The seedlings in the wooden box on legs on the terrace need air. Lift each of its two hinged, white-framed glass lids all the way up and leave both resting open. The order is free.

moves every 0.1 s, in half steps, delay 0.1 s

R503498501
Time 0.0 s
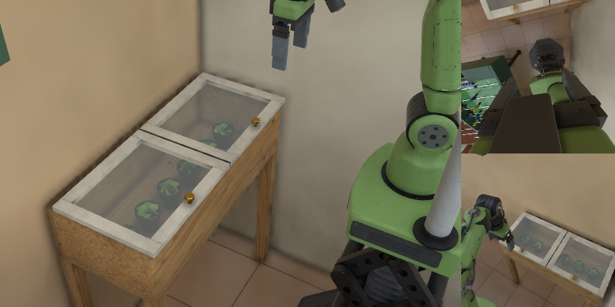C540 R533644495500600500549500587094e596591481

R502502504501500502500
R499508510502500504496
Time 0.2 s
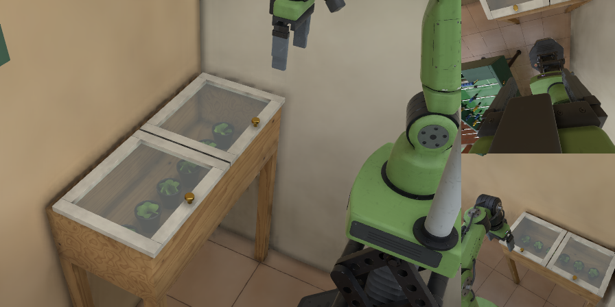C540 R533644495500600500549500587094e596591481

R496516518504500507500
R492522523506500511495
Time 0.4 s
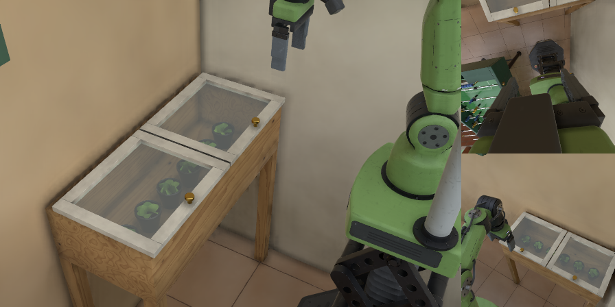C540 R532645497498600501549500587090e596591481

R487530527508500514500
R484536534509500518495
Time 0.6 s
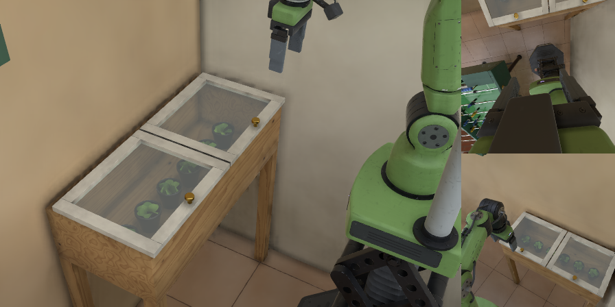C540 R531648499494600503549500587085e597591481

R482544539510500519500
R482550539511500521495
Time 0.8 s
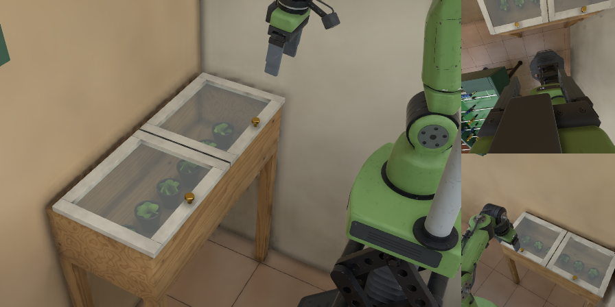C540 R529653503487599507549500587080e598591481

R482554539511500521500
R484554538512500523495
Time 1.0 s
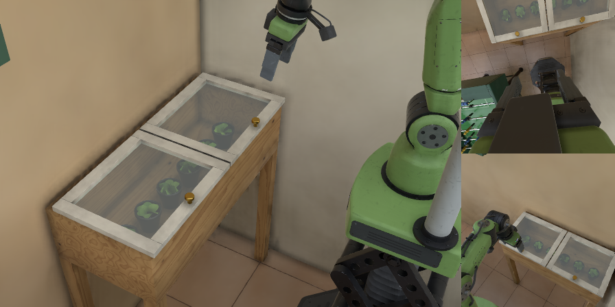C540 R526659507480597511549500587075e599591481

R483556536512500523500
R484556534512500523495
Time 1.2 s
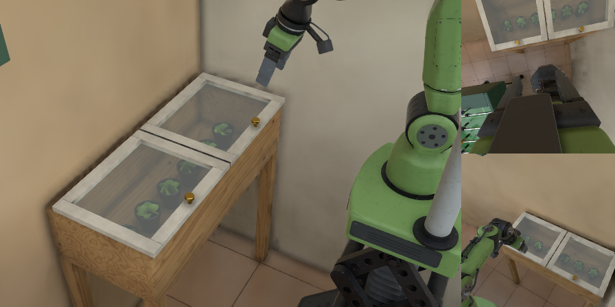C540 R524665511472595515549500587070e599591481

R484558534512500523500
R484560534512500523495
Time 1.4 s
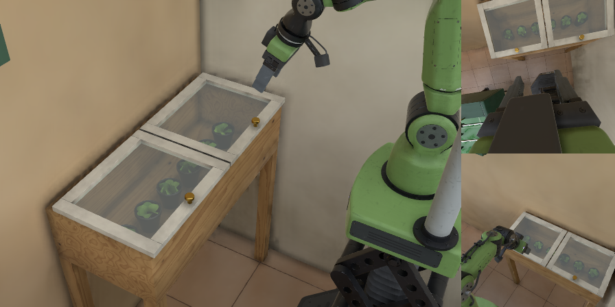C540 R522672514465592519549501587065e598591482

R484562534511500521500
R484562534511500521495
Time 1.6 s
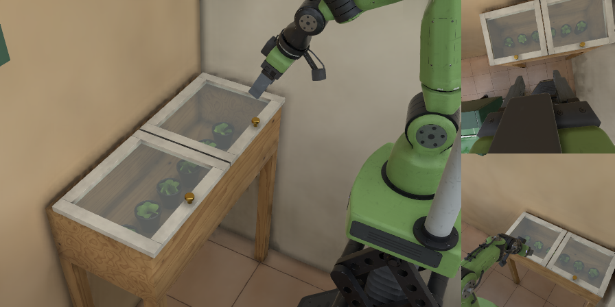C540 R520679518458588523549501587060e596591483

R486562533512500523500
R487562530512500523495
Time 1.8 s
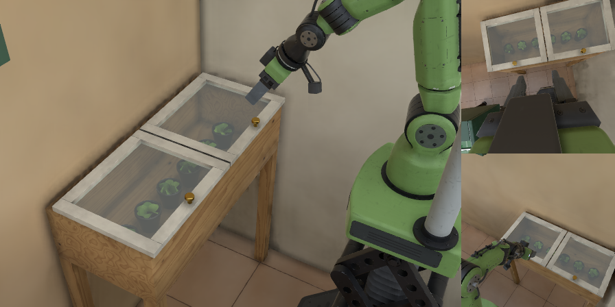C540 R518686522451583526549501587055e591592485

R487564527512500523500
R489568526512500523495
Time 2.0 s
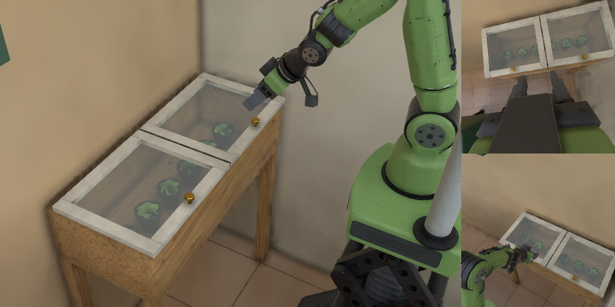C540 R516693525445578530549501587050e585594488

R490568524511500521500
R490570524511500521494
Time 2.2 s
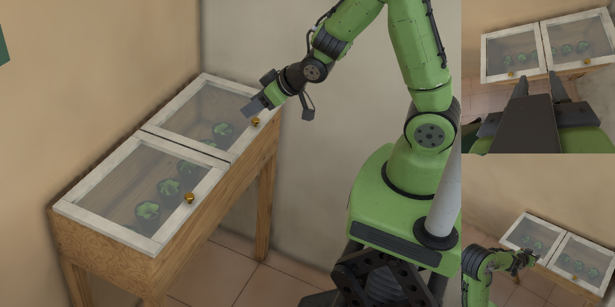C540 R515700527439572533549501587045e577598492

R492570523512500523500
R491572521512500523495
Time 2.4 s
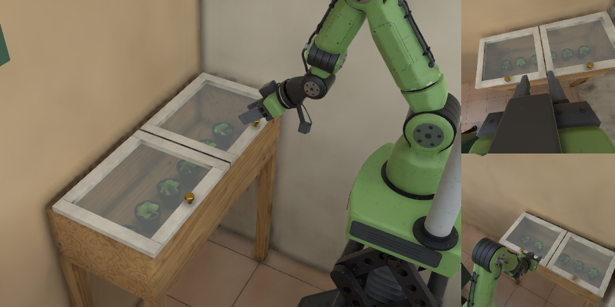C540 R513708530434565536549501587039e567604498

R494568519511500521500
R497564515509498518500
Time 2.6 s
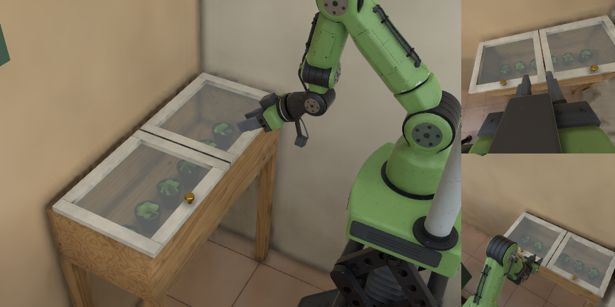C540 R512716532429558539548501587034e558614505

R500562513509500516500
R500556513509500518500e539632652
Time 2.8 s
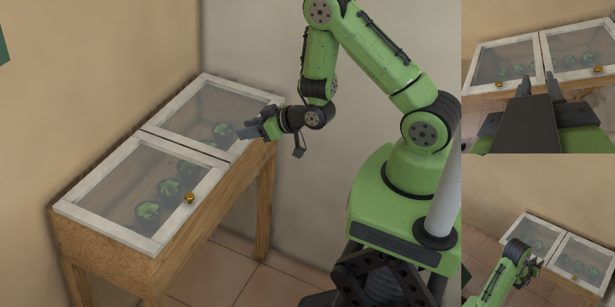C540 R512723534425553541548501588034e554624516

R497552511509500518500e539642622
R493548513509502520500
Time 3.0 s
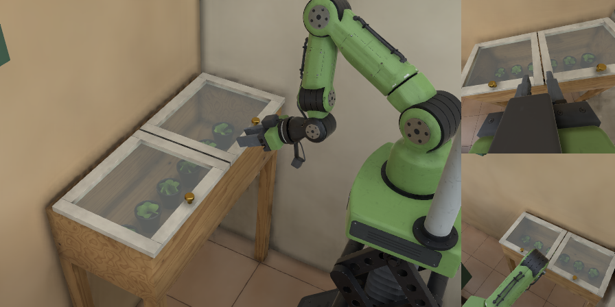C540 R512729535422547542548501588034e557638531

R493562508509500520500
R495574507511498521500
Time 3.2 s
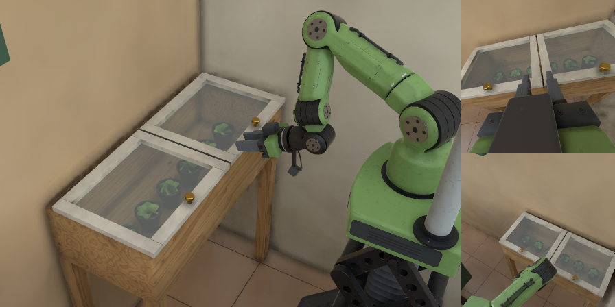C540 R511735537420540544549502587034e558652539

R499582510513500520500
R503584510513500520500
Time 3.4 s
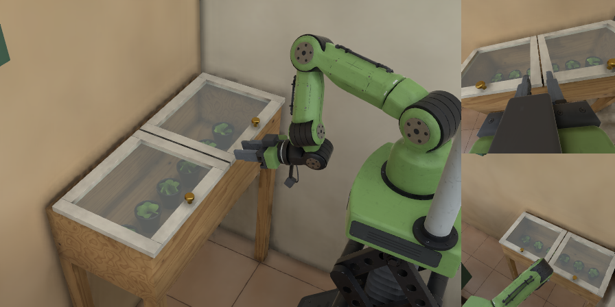C540 R510743537416531545548502588034e553665536

R505580509511500521500
R505572504510500519500
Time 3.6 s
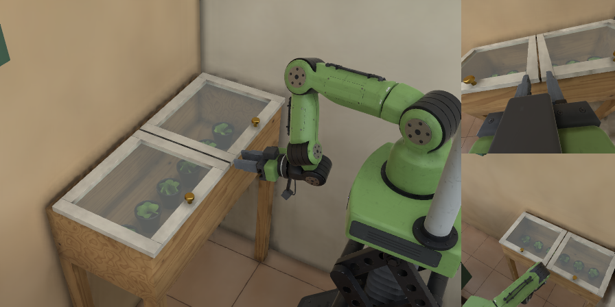C540 R510752538414523546548501588034e550679533

R504562503508500514500
R504552503507500512500
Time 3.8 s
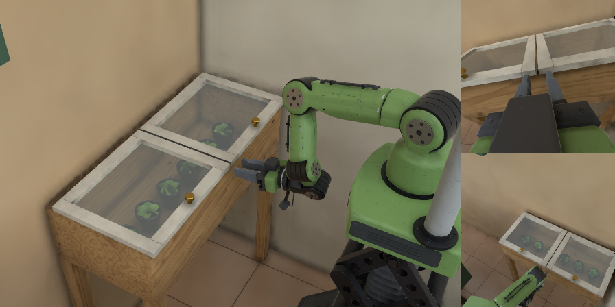C540 R510760539413515547548502588034e549691529

R501538502506500508500
R500524500505500504500
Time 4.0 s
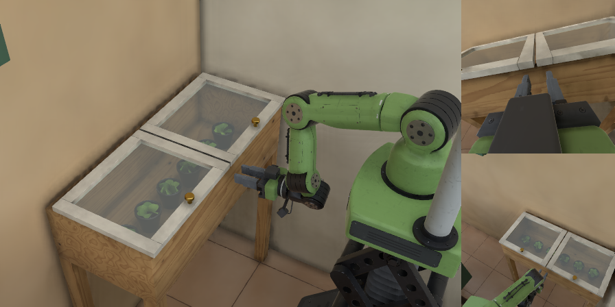C540 R510765539412511547547502588034e550699526

hold
hold
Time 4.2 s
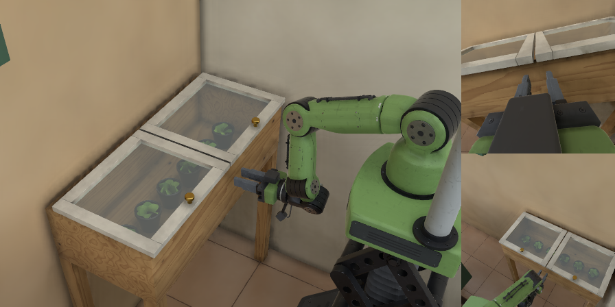C540 R510768539412509547547501588034e550702524

hold
hold
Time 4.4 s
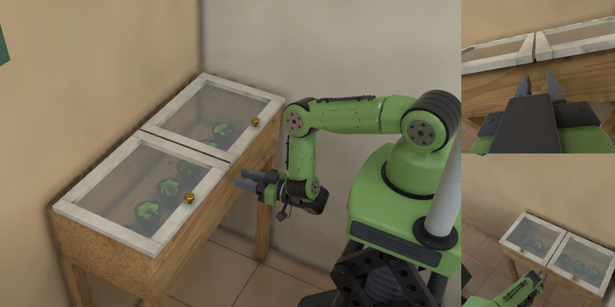C540 R510768539412509547547501588034e550703524

R502498499
hold
R504498498
R504496500
hold
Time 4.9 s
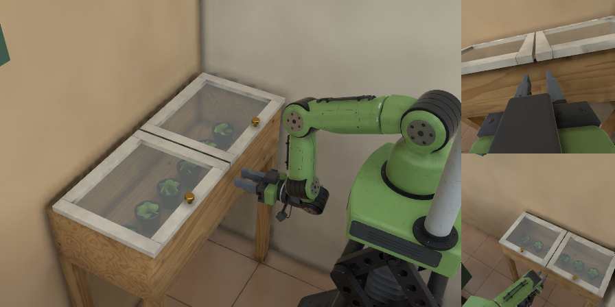C540 R510768539412509547547501588034e550703524

hold
hold
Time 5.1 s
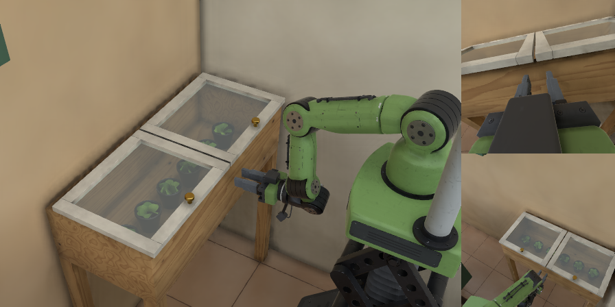C540 R510767539412509547547501588034e550703524

R500498500
R496498502
R493496504
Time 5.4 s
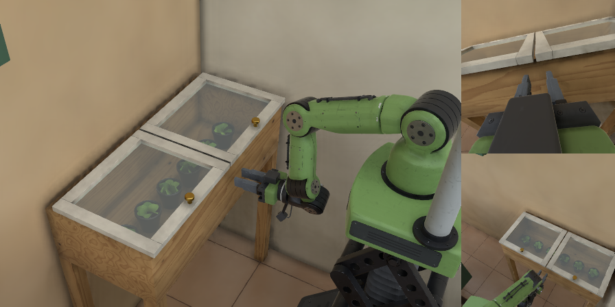C540 R510767539412509547547501588034e550703524

R491496505
R492498506
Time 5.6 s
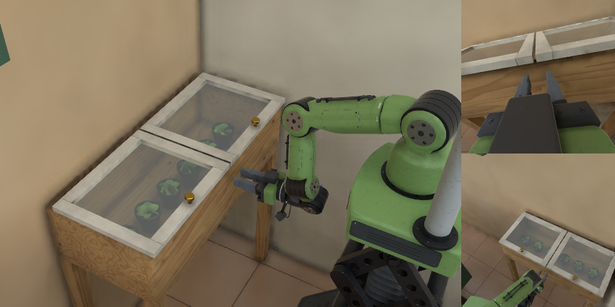C540 R509767539412509547547501588034e550702523

R492496506
R494496506
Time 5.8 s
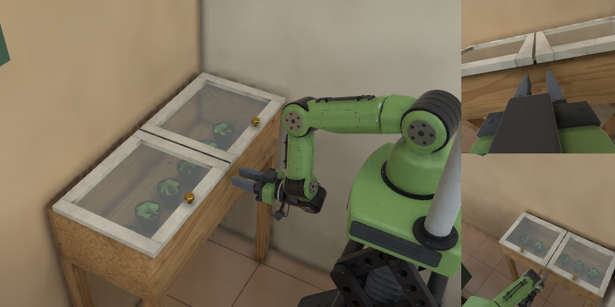C540 R508767540412509547547501588034e549702523

R494496506
R491496505
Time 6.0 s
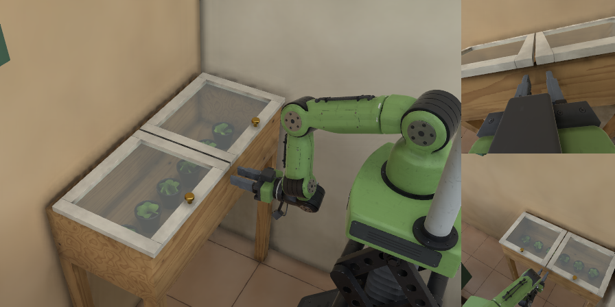C540 R507767540412509547547501588034e549702523

R491496505
R492498506
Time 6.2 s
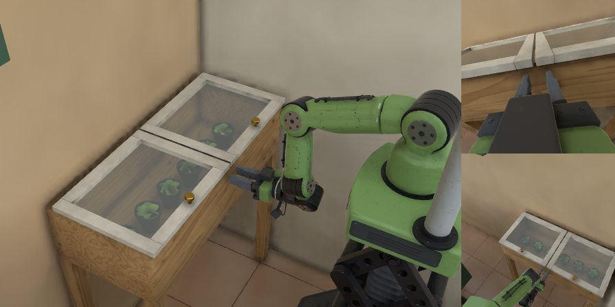C540 R506767541412509547547501588034e548701522

R494498506
R494496506
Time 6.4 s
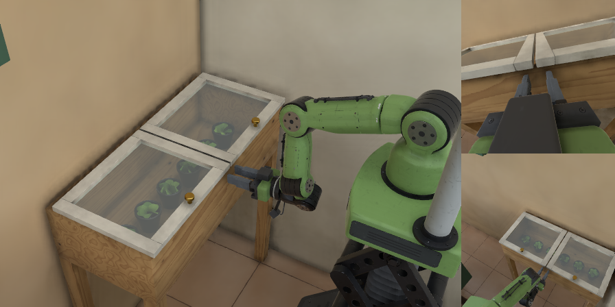C540 R505767542412509547547501588034e547701522

R494496506
R494496506
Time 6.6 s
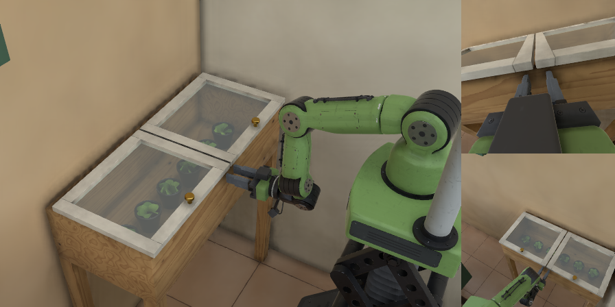C540 R504767542412509547547501588034e547701521

hold
hold
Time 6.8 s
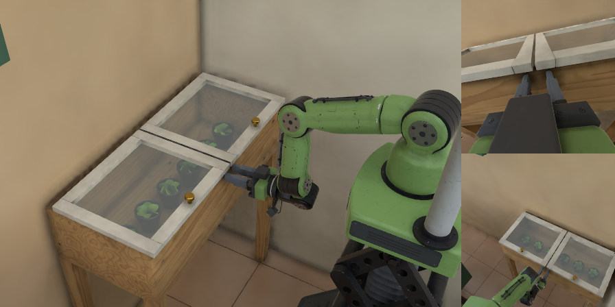C540 R503767543412509547547501588034e547700521

hold
R503494501499502503500
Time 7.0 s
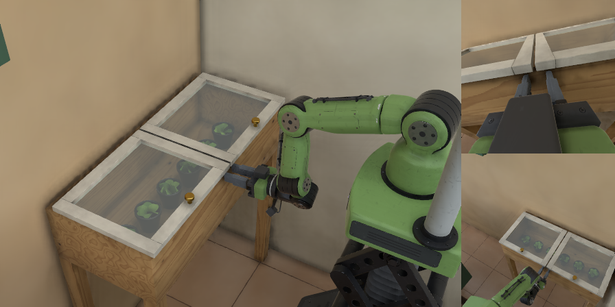C540 R503767543412509547547501588034e546700521

R503490501
R501488502
